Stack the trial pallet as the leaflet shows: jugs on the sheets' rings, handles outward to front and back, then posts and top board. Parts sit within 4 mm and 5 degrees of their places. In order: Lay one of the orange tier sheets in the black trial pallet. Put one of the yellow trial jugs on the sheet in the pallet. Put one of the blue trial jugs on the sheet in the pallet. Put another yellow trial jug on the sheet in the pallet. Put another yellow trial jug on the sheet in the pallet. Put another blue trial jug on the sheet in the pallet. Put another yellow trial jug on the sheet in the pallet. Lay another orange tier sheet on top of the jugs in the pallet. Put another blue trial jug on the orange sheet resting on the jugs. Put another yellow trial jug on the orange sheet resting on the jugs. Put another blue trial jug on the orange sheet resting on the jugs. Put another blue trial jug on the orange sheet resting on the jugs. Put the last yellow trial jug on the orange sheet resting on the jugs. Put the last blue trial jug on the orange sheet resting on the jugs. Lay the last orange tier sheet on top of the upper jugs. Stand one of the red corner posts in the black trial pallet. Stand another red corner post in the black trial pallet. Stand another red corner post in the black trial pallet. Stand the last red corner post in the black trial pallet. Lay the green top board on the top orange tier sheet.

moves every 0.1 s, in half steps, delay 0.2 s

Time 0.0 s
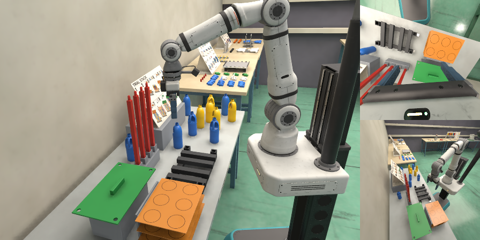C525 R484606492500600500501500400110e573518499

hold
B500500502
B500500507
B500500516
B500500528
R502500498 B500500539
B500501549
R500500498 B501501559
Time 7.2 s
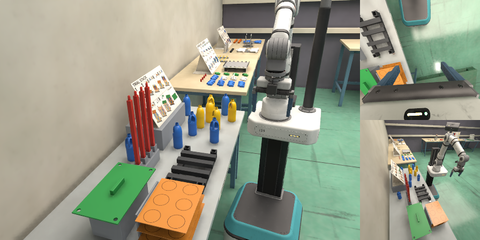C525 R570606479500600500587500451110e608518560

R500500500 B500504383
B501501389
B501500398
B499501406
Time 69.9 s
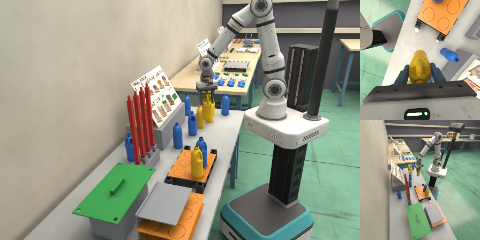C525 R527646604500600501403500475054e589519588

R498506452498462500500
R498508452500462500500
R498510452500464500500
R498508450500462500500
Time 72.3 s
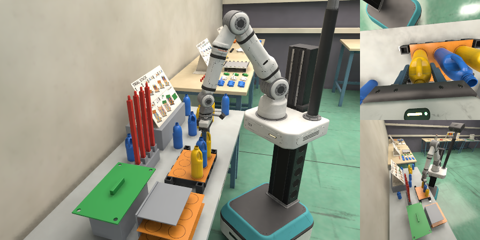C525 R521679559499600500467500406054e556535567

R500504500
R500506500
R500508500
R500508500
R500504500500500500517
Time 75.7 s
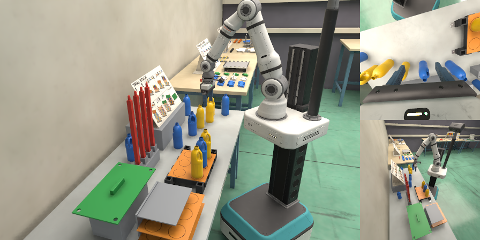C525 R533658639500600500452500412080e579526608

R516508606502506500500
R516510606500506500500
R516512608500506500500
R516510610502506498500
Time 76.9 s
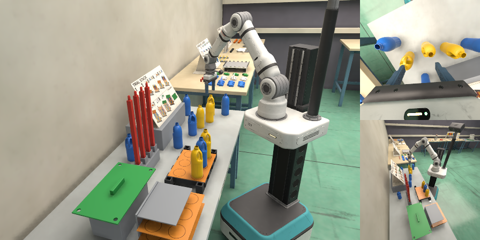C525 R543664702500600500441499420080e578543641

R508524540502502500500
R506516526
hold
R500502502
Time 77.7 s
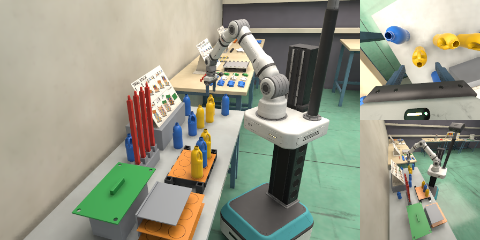C525 R545671716500600500439500421080e577553652

R500514500500502500500
R500526500500504500500
R502534500500504500500
R502544500
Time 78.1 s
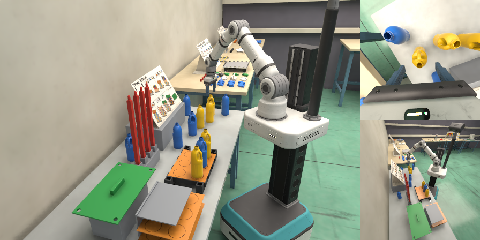C525 R545673716500600500438500422080e577553652

R502550502
R500556502
R500554500
R500548498
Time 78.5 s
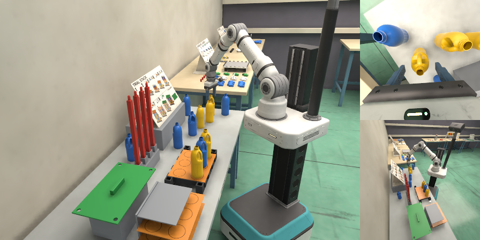C525 R546682716500600500437500422080e576558655

R500538500
R500526500
R502516500
hold
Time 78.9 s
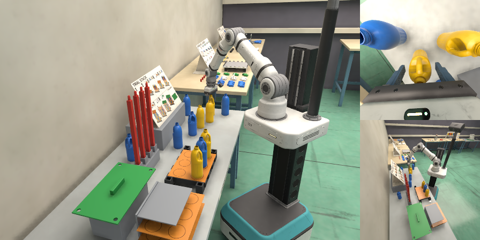C525 R546692716500600500437500422080e574565659

hold
R500500500500500500496
hold
hold
R500498500500500500496
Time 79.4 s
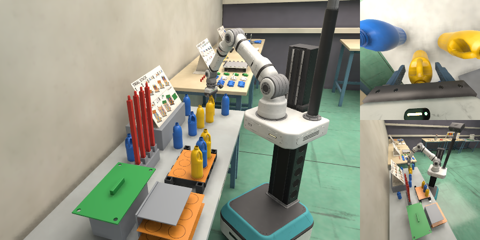C525 R546693716500600500437500422080e574566660

hold
R500500500500500500496
hold
R500500500500500500496
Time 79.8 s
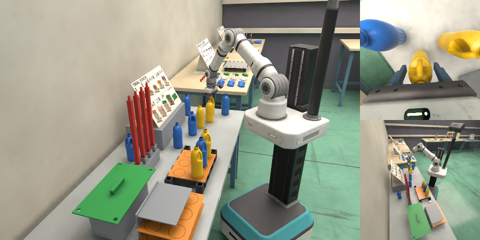C525 R546693716500600500437500422072e574566660

hold
R500498500500500500496
hold
R500500500500500500496
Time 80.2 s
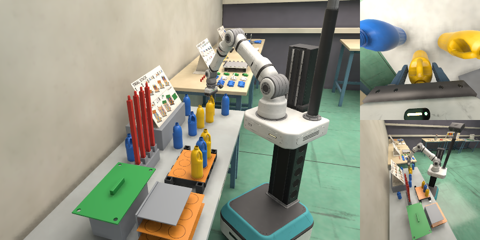C525 R546693716500600500437500422064e574566660

hold
R500500500500500500496
hold
hold
R500500500500500500496
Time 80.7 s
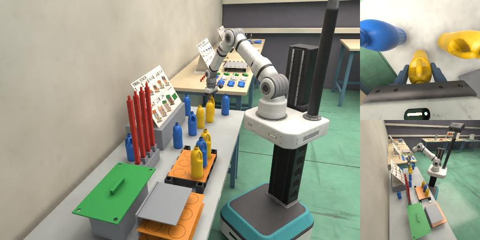C525 R546693716500600500437500422056e574566660

hold
R500500500500500500506
hold
R500500500500500500506
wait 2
R500492500
R500480500
R498462502
R498448502
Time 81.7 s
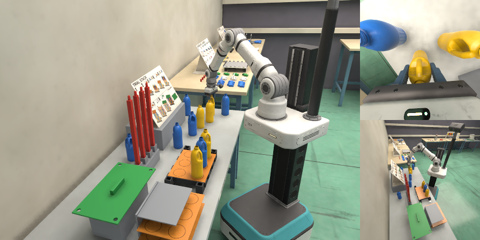C525 R546691716500600500437500422054e574564659

R498432500500496500500
R500422498500490500500
R500416498500478500500
R500416498500468500500
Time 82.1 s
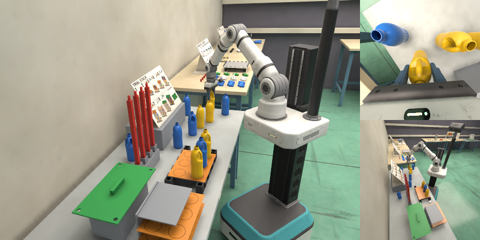C525 R546680716500600501438500421054e576559656

R498418498500464500500
R498420492500462500500
R494424482500462500500
R490426470498462498500
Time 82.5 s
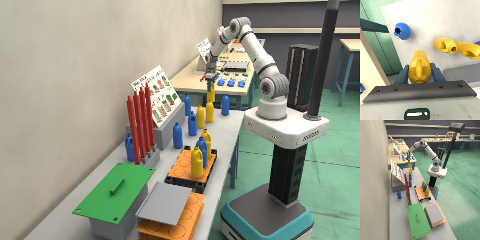C525 R545661716499600501461500408054e580548648

R486432460498462498500
R484440454500462500500
R482460442500462500500
R480478430500462500500
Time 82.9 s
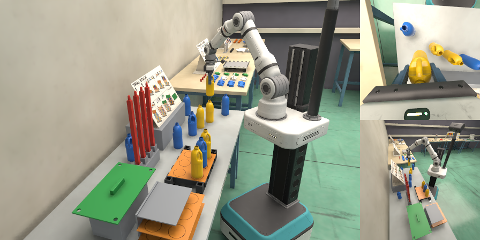C525 R543647708500600500487500401054e581539638

R476494422498462500500
R476498420498460500500
R476498420500460500500
R478498420500462500500
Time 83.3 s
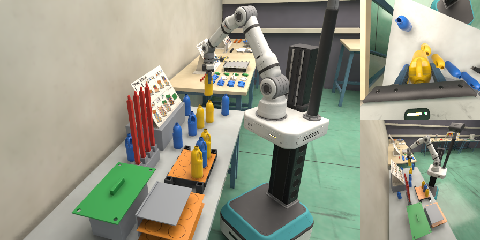C525 R538644692500600500515500401054e581533629

R480496420500462500500
R480498422498462500500
R480498422498462500500
R478502420500462500500
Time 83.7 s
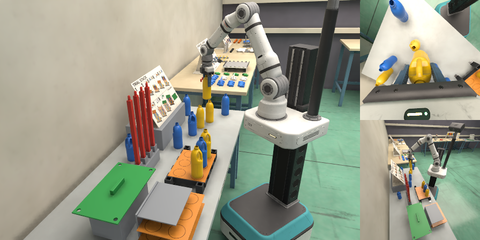C525 R534644676500600500542500409054e581528619

R476502420500462500500
R474500420500462500500
R474498420498462500500
R474498418498462500500
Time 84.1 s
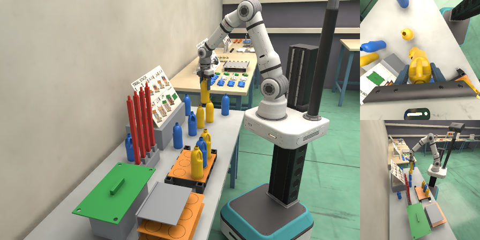C525 R529644661500600500562500422054e581526613

R476498418498462500500
R476498420500462500500
R476498420500462502500
R474500420498460502500
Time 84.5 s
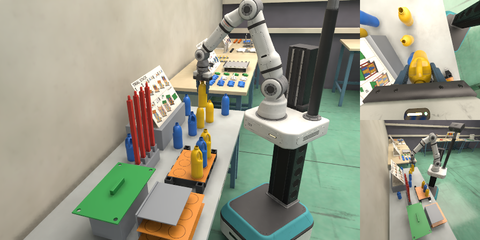C525 R524644644500600500581500442054e581524605

R474498420498460500500
R476500422498462500500
R478500422500462500500
R476500422500462500500
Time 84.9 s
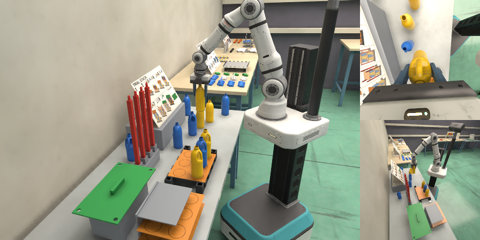C525 R518644625500600500595500470054e581522597

R474502422498462500500
R474504422498462500500
R476504422498462500500
R476502420500462500500
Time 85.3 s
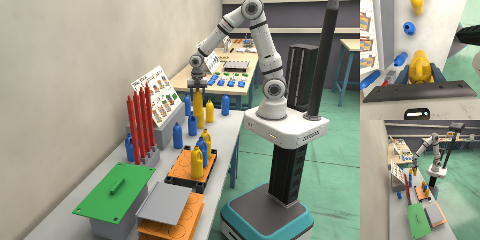C525 R514644611500600500600500494054e580522593

R474502420500462500500
R474502420498462500500
R474504420498462500500
R474504422498462502500
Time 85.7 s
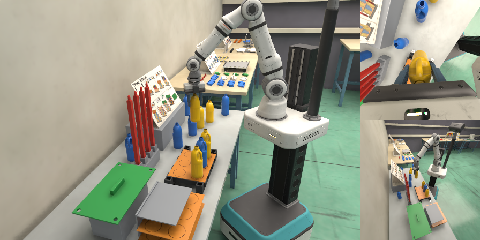C525 R509645594500600501598499522054e577523587

R474506422500462502500
R474506424500462500500
R474508424498460500500
R472510424498460500500
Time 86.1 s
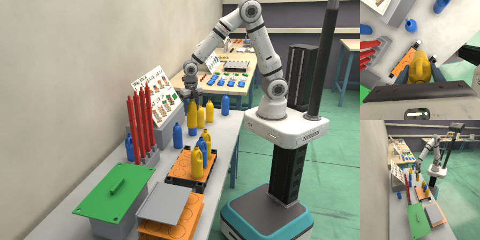C525 R504646578500600501588500547054e573524582

R472514422498462500500
R472516420500462500500
R472516422500462500500
R476514424500462500500
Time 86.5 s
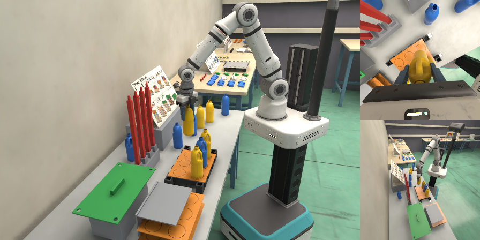C525 R498648562500600500571500570054e567527575

R474514424498462500500
R474514424498462500500
R472522426498466500500
R472530426498472502500
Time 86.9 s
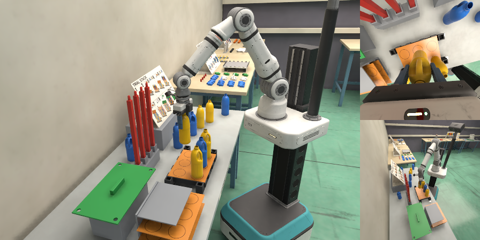C525 R493652546501600500549499587054e561532567

R474548428500482502500
R478562434500492500500
R482574450
R488576468
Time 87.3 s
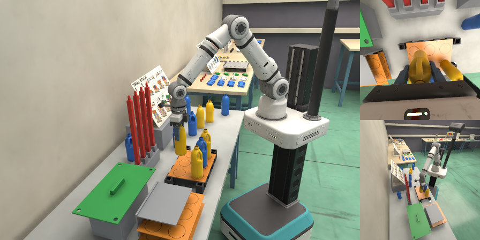C525 R487661529501600501533499594054e551541556

R494566486498500502500
R500554496
R502538500
R502526500
